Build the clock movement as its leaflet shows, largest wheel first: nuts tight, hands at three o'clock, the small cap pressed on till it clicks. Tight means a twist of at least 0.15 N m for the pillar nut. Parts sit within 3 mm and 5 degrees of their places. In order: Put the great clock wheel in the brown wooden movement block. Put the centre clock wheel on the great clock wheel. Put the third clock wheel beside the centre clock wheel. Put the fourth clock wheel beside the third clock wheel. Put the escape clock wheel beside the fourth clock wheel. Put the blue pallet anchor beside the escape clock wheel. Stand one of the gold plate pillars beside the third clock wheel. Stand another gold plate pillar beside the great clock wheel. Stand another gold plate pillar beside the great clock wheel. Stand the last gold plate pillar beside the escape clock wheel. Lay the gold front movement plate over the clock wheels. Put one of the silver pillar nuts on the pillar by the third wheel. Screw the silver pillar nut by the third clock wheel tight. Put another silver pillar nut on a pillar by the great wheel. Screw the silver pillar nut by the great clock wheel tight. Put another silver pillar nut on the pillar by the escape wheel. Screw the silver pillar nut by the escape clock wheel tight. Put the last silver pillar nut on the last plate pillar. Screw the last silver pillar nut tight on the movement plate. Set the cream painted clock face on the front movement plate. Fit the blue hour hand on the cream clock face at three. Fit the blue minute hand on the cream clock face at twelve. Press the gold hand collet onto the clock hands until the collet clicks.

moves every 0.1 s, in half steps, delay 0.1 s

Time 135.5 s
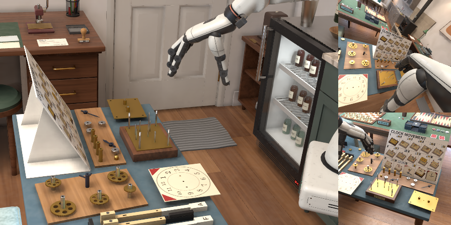C527 R530653614500600500404500530136t521485675i530648677m506649678r482650673l460647646e664576589

hold
B503497500
B511490500
R499500504 B522480500
B531470500
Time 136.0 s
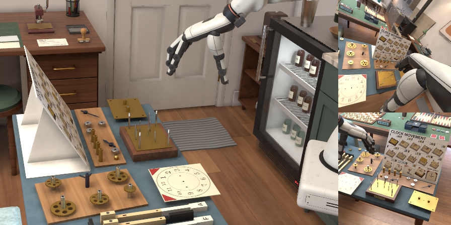C527 R529653617499600501405499530136t521485675i530648677m506649678r482650673l460647646e663576591

R498502507 B537464500
B541461500
B543460500
B540463500
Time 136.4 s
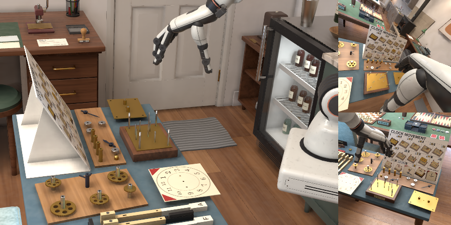C527 R517653638500600500405500530136t521485675i530648677m506649678r482650673l460647646e653576610

B536466500
B528474499
B518483499
B507493500
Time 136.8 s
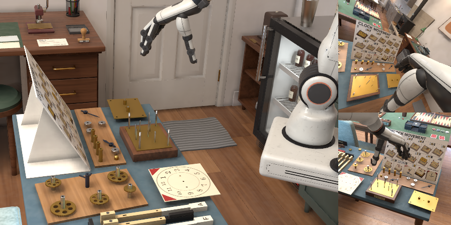C527 R508653654500600500405500530136t521485675i530648677m506649678r482650673l460647646e642576628

hold
hold
hold
hold
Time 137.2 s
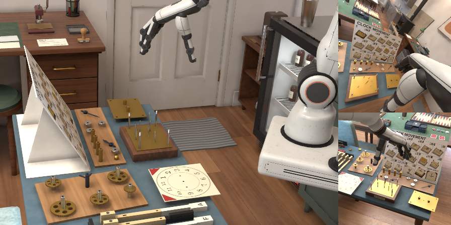C527 R507653656500600500405500530136t521485675i530648677m506649678r482650673l460647646e641576630

hold
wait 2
R500506502e500506500
R500518502e500518500
R502530500e500532500
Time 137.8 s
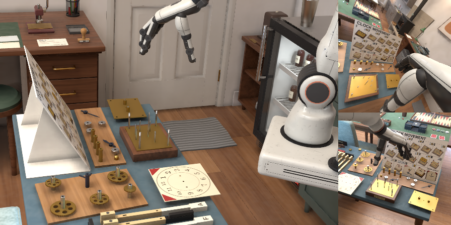C527 R507653656500600500405500530136t521485675i530648677m506649678r482650673l460647646e641576630

R502540500e500540500
R502548500e500542500
R500550502e498542500
R500546502e500542500
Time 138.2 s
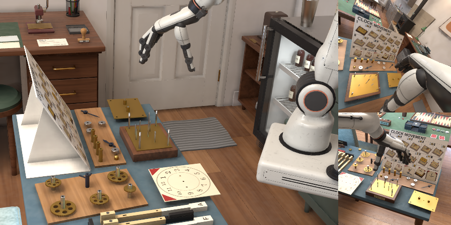C527 R507662656500600500405500530136t521485675i530648677m506649678r482650673l460647646e641584630

R502542501e500542500
R502540500e500540500
R500536500e500540500
R500536502e500540500
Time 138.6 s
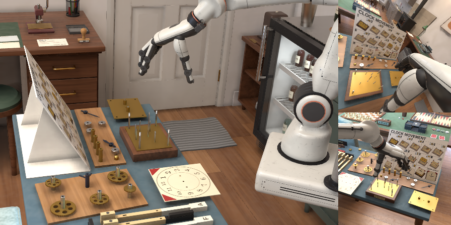C527 R507672656500600500405500530136t521485675i530648677m506649678r482650673l460647646e641593630

R502538501e500540500
R502540500e500540500
R500540500e500540500
R500536502e500540500
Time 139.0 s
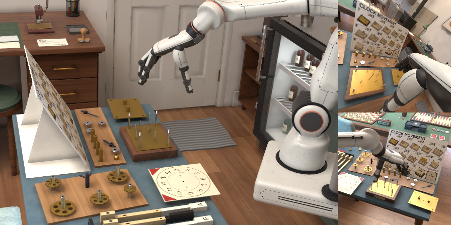C527 R507681656500600500405500530136t521485675i530648677m506649678r482650673l460647646e641602630

R502538501e500540500
R502538500e500540500
R500534500e500540500
R500524502e502540500
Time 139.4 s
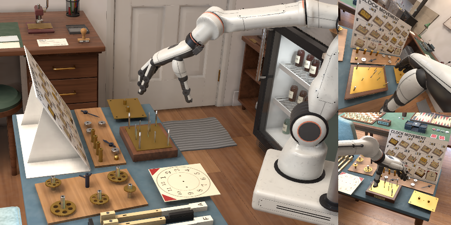C527 R507690656500600500405500530136t521485675i530648677m506649678r482650673l460647646e641611630

R500512502e502524500
hold
hold
hold
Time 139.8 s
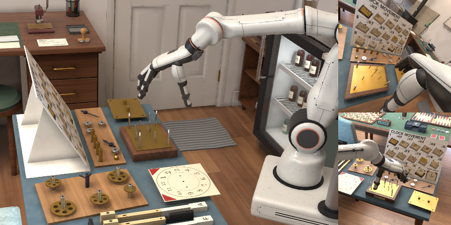C527 R507693656500600500405500530136t521485675i530648677m506649678r482650673l460647646e641616630

hold
R502500500
Ri499500500m500496500
Ri497500500m500472496r500482502l500495503
Ri494500500m501433475r500445491l503462510
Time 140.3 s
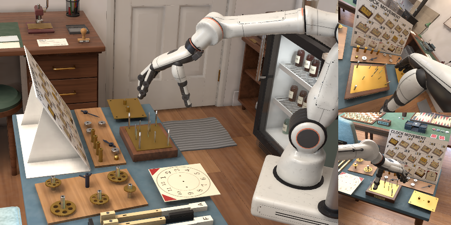C527 R507693656500600500405500530136t521485675i530648677m506648678r482650673l460647646e641616630

Ri493500499m502422441r502414454l509421491
Rm503446436r504429429l510416450
Rm502480455r503465438l506449434
Rr501494466l501488450
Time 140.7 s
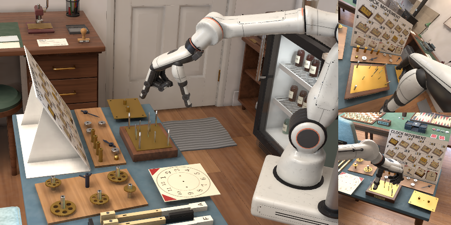C527 R507693656500600500405500530099t521484675i523644678m508565624r484562630l468567636e641616630

Rm500499495r500500488l500501483
Rt500501500i499501500r500501494l501502493
R497496497t500506501i500495500m500500499l501501497
R493490489500498500500t500511501i500490500
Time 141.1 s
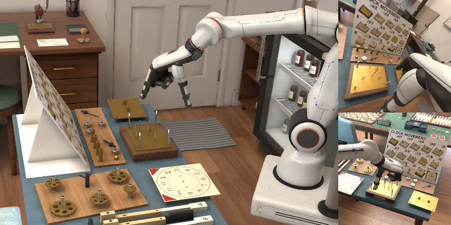C527 R507693656500600500405500530096t522485675i521644678m508562606r486557595l470555586e641616630

R484484469500494500500t500515501i500488500
R470484446500492500500t500513501i500489500
R459486426500490502500t500512500i500488500
R452490415500488502500t500512500i500488500
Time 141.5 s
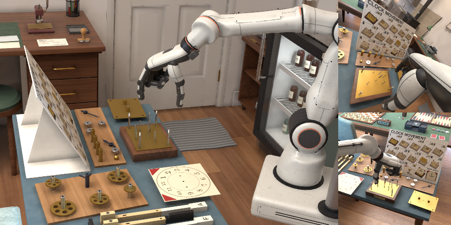C527 R502690647500600500403500525072t522501677i522628678m509562606r486557594l470556585e639615632

R452492413499486502500t500511500i500489500
R449496410498484500500t500511500i500488500
R449498412499484502500t500510500i500488500
R449500412497484503500t500509500i500488500
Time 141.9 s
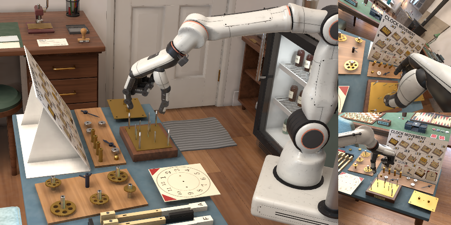C527 R491689627500600502401499515051t522515677i522613678m509562606r486557594l470556585e629614634

R451500411497484503500t500510500i500488500
R451502411497484503500t500510500i500488500
R451502411497482503500t500510500i500488500
R449504412497482503500t500511500i500494500
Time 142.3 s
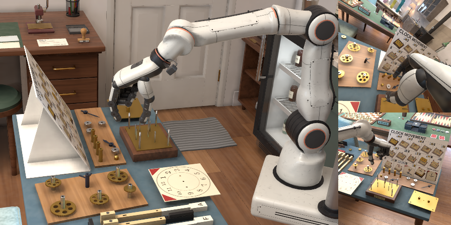C527 R480689608499600501400499503031t522527677i522598678m509562606r486557594l470556585e617615632

R449504412497482505500t500511500i500495500
R451506411497482505500t500501499i500497499
R452508413497484503500t500507498i501488497m500500498r500500498l500500498
R449510412497484503500t499503500i499499500m500501500r500501500l500500499
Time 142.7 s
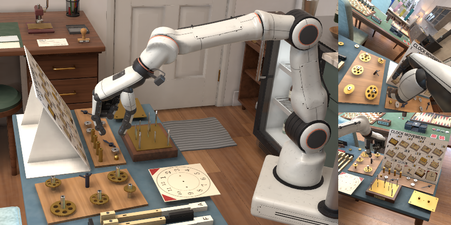C527 R468691588498600501401498489019t522536676i522592678m509562605r486557594l470556585e603617627

R449512412497482503500t500503501m500500501r500500501
R450514414497482505500t500501501m500500501r500500501
R450518416497484505500t500501500
R452520415497486503500t500502500
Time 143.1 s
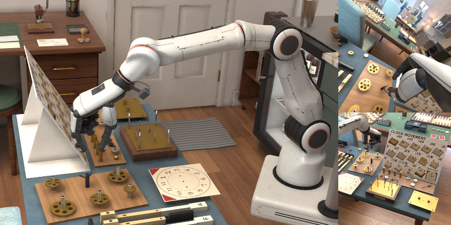C527 R457694568497600500403497477015t521540677i522591678m509562606r486557594l469556584e588624620

R452526417497486503500
R452532417497486505500
R457542428497488505500
R468548444497490503500
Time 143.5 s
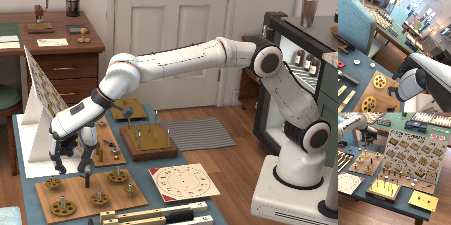C527 R447701550497600500406497467014t522542677i522591678m509562605r486557594l469556584e574635611

R477544467497492503500
R490530484
R498514499497498503500
hold
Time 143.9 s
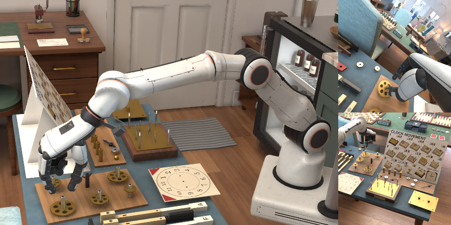C527 R443709543497600499407496462013t522542677i522591678m509562605r486557594l469556584e567642606

R501498504499500502500
hold
hold
R505502503
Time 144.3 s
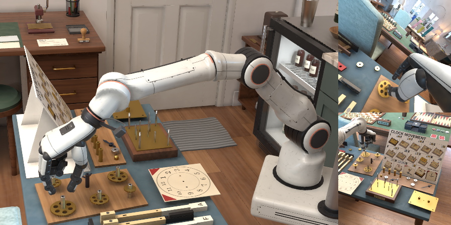C527 R442710543495600498408495462013t522542677i522591678m509562605r486557594l469556584e567642607

R507510504
R507518502
R505522503
R502522501
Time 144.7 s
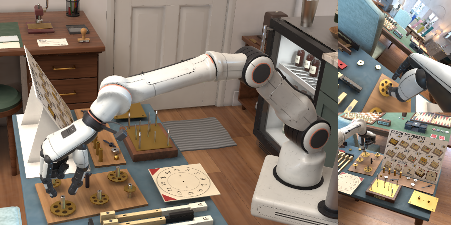C527 R443713543495600498408495462013t522542677i522591678m509562605r486557594l469556584e568641607

R502516501
R502508501
hold
hold
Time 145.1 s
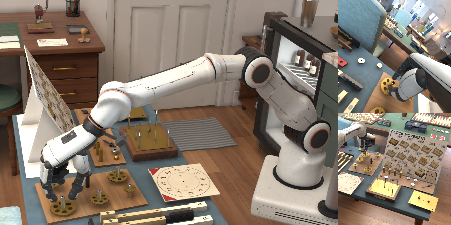C527 R443716543495600498408495462013t522542677i522591678m509562605r486557594l469556584e568641607

hold
hold
R504496501
R504494501
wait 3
Rt500504500i500495500
Rt500505500
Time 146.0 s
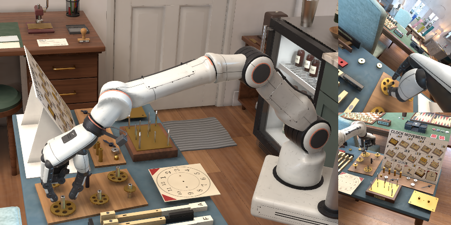C527 R443716543495600498408495462014t522542677i522591678m509562605r486557594l469556584e568641607

Rt500505500i501494500
Rt500505500i501494500
Rt500505500i501494500
Rt499505500i500494500
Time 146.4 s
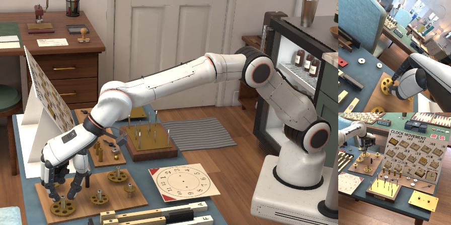C527 R443716543495600498408495462005t522547677i522585678m509562605r486557594l469556584e568641607

Rt499505500i500494500
Rt500502500i500499500
Rt501504498i501495498m500500499r500500499
Rt501507498i501492497m500499495r500500496l501501496
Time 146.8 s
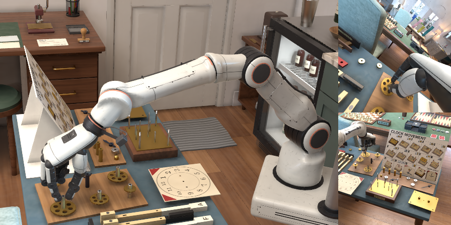C527 R443716543495600498408495462000t521551677i522581679m509562605r486557594l469556584e568641607

hold
Ri501492498m500500495r500500496
Rt500507498m500500495r500500496l501501497
R503492503r500500496l501501497
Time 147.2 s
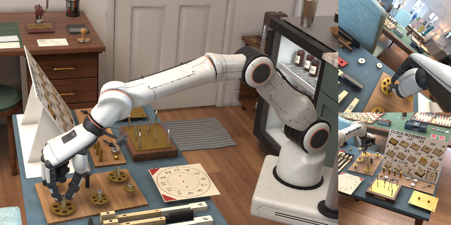C527 R443716543495600498408495462000t521552677i523579678m509561601r486557590l470557581e568641607

R503488503t501508497m500500496r500501496l501501497
R502482501i501492497m500500496r500501496l500501497
R502476501t501507498m500500496r500501496l500501497
R502474501t500504499i501494498m500500496r500501496l500501497
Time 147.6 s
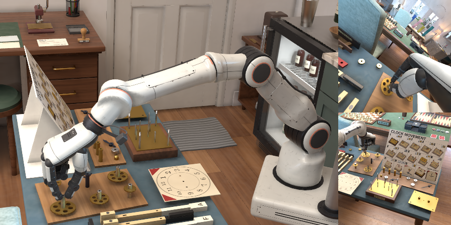C527 R443714543495600498408495462000t522555676i523577678m509562595r486558585l470558577e568641607

R502478501m500501497
R502486501t499496501i499504501m500501501r499501501l500499501
Rt499501501i500499501m500500514r499499512l501497511
hold
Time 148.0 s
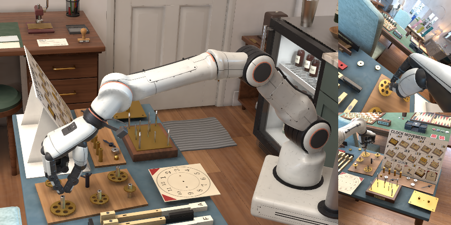C527 R443710543495600498408495462000t522556675i524574677m509562592r486558581l470559574e568640607

Rr500499509
R502496501t500496500i499506500l500500502
R502492501t500490500i498512500
R502490501t500486500i498517501
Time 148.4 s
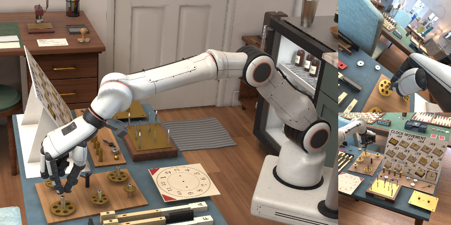C527 R443710543495600498408495462000t521555677i523575678m509562606r486557594l470556585e568640607

Ri498512500
Ri499506499
hold
Ri500501500
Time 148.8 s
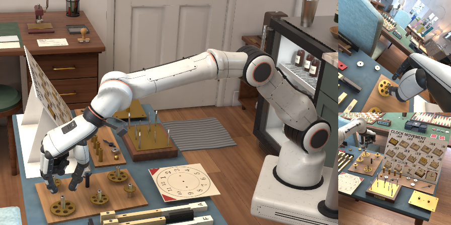C527 R443709543495600498408495462013t521542677i521590679m509562606r486557594l470556585e568640607

hold
R502506501
R502514501
R502522500
